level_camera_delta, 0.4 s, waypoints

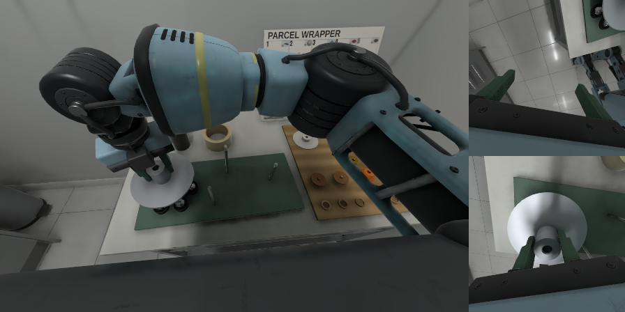R -177 318 184, 0 100 0, 89 0 46, 40. L -420 181 65, 0 100 0, 91 0 -41, 110. Base. Head -5 54. Camera 441, 0 81 58, 100 0 0

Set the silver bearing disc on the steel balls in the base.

R501511500500500500461 L500500500500499500500 B500500500
